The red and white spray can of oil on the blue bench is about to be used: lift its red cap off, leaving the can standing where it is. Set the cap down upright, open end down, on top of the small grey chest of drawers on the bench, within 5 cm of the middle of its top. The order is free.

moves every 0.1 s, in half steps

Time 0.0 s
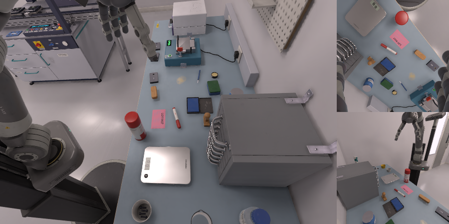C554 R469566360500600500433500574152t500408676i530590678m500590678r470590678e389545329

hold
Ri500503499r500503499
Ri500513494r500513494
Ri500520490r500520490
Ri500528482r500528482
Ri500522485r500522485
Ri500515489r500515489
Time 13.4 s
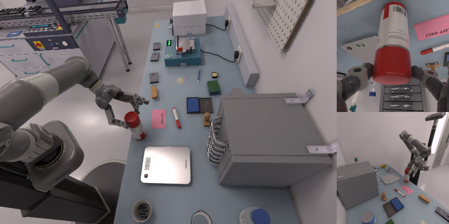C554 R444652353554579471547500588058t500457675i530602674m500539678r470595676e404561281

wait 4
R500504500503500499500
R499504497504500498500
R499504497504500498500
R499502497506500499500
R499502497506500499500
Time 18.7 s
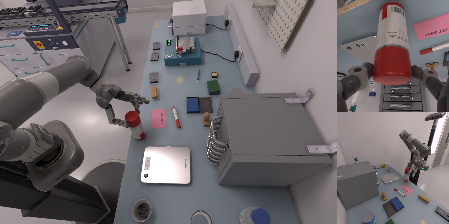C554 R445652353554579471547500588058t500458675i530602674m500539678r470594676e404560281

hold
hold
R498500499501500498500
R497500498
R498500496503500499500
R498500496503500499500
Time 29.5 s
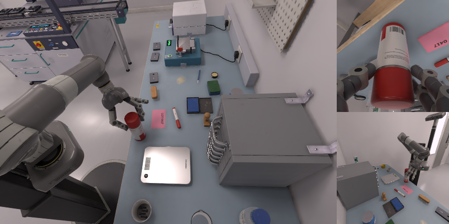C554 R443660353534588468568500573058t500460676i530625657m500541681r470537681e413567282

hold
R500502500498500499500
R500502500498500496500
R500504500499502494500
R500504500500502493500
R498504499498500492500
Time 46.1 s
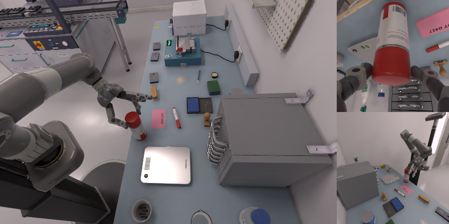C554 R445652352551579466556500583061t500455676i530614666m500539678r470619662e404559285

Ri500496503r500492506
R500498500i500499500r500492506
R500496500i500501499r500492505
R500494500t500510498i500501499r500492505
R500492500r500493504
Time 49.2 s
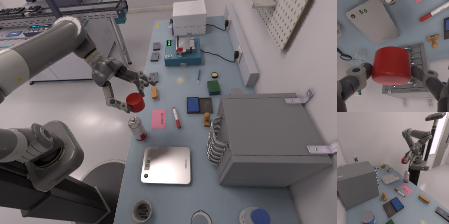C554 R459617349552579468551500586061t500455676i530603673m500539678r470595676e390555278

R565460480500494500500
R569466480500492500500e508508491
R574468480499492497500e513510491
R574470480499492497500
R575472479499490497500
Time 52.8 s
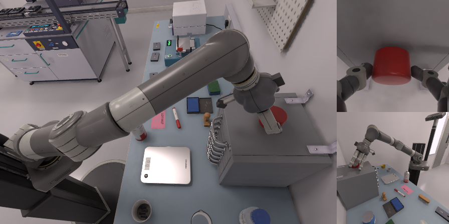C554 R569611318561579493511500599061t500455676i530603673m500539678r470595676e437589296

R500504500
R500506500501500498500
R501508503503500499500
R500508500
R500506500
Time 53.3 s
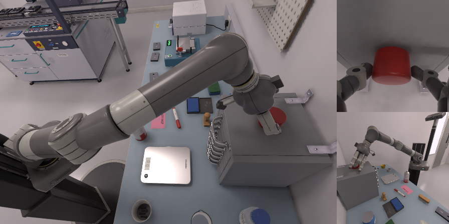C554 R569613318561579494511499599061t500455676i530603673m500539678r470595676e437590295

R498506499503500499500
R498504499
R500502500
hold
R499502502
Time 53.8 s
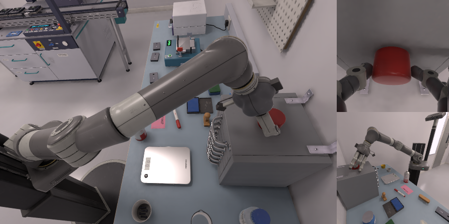C554 R569614318561579495511498599061t500455676i530603673m500539678r470595676e437590293

hold
R500502500
R500502500
R500502500
R500502500
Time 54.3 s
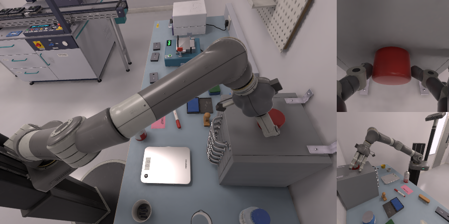C554 R569615318561579495511498599060t500455676i530603673m500539678r470595676e437590293

R500504500
hold
R500500500
hold
R500500500
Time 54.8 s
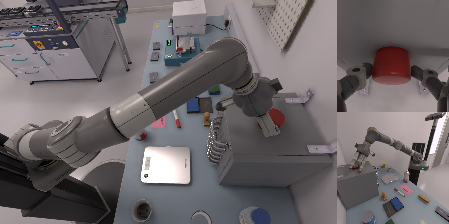C554 R569615318561579495511498599060t500455675i530603673m500539678r470595676e437590293

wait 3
Rt500506499i500503498m500490498
Rt500501500i500501500m500498500
Rt500499500m500501500
Rt500497500m500502500
Rt500496500m500503500
Rt500493500i500504498m500508500r500505497
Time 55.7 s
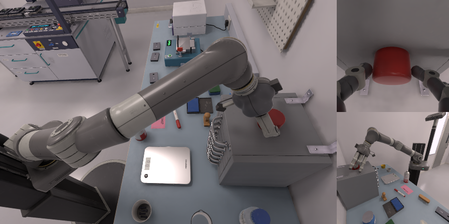C554 R569615318561579495511498599066t500453675i530603673m500542678r470595676e437590293

Rt500486500i500512492m500516500r500517491
Rt500479500i500516489m500522500r500519489
Rt500473501i500512491m500526500r500519488
Rt500472500i500506495m500527500r500513491
Rt500474500i500505496m500522501r500511491
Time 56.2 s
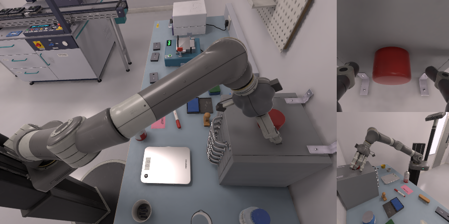C554 R569615318561579495511498599123t500425677i530618663m500572679r470618663e437590293

Rt500482499i500505496m500517499
Rt500491500i500505496m500511499r500504496
Rt500496500i500505496r500505496
Rt500498500i500504496
hold
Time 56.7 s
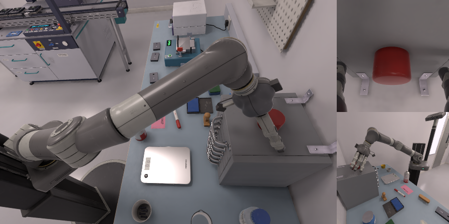C554 R569615318561579495511498599152t500408676i530622660m500591678r470624658e437590293

Ri500504497r500501499
Ri500503497
Ri500504496
Ri500502498
Ri500501499
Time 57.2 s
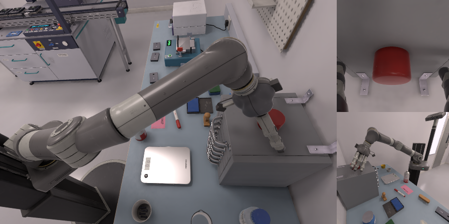C554 R569615318561579495511498599152t500407676i530625657m500591678r470625657e437590293

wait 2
R497496501
R493492500
R490486501
R487482501
R483478501
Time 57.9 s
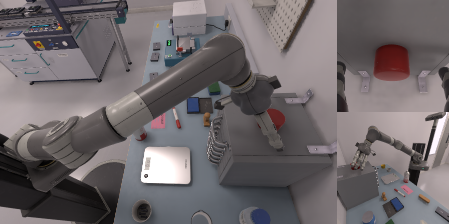C554 R567612318561579495511498599152t500407676i530625657m500591678r470625657e435588292

R480476502
R477470502
R476468501
R473466502
R473464502
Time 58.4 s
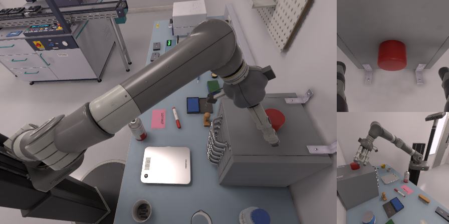C554 R561604319562579495511498599152t500407676i530625657m500591678r470625657e431582290

R471464501
R470464502e484482492
R470462502
R472462503
R472464503
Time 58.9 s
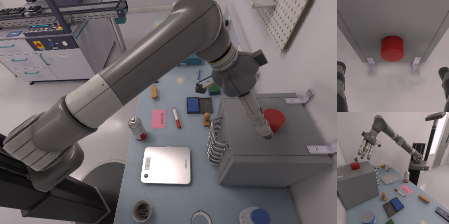C554 R553594319562579495511498599152t500407676i530625657m500591678r470625657e425577288

R473466502
R474468500
R477468499
R477472502
R481476504
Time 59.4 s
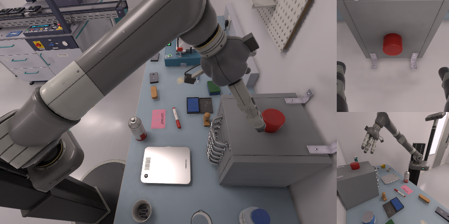C554 R546585320562579495511498599152t500407676i530625657m500591678r470625657e420571287

R485480502
R488484500
R493490500
R496494500
hold
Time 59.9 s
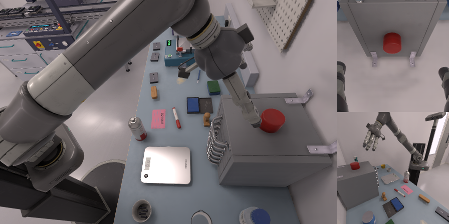C554 R543581320561579495511498599152t500407676i530625657m500591678r470625657e418569288

hold
hold
hold
hold
hold
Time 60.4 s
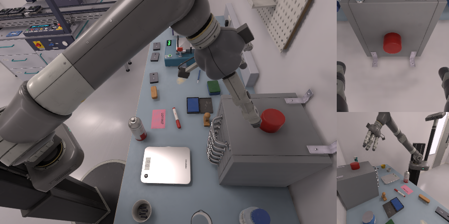C554 R543581320561579495511498599152t500407676i530625657m500591678r470625657e418569288

hold
hold
hold
hold
hold
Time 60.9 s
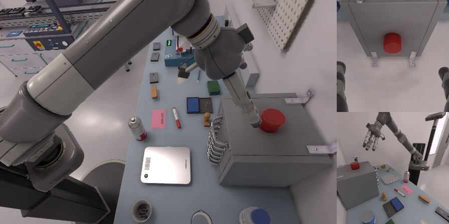C554 R543581320561579495511498599152t500407676i530625657m500591678r470625657e418569288

done
